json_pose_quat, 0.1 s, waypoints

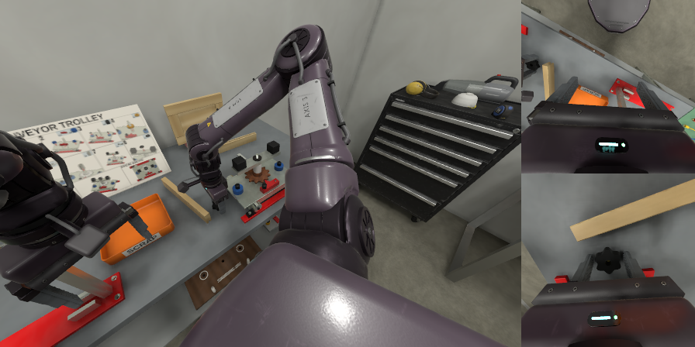R 414 -353 16, 0 0 -100, 91 -41 0, 56. L 371 -62 222, 0 0 -100, 0 100 0, 110. Camera 94 -76 537, 34 -65 -68, -89 -46 0
{"right": {"position": [0.414, -0.353, 0.016], "rotation": [0.001, -0.841, -0.541, -0.001], "gripper": 0.056}, "left": {"position": [0.371, -0.062, 0.222], "rotation": [0.001, 0.000, -1.000, -0.001], "gripper": 0.110}}

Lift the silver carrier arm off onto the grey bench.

{"right": {"position": [0.414, -0.354, 0.055], "rotation": [0.001, -0.845, -0.536, -0.001]}, "left": {"position": [0.371, -0.062, 0.223], "rotation": [0.001, 0.000, -1.000, 0.000]}}
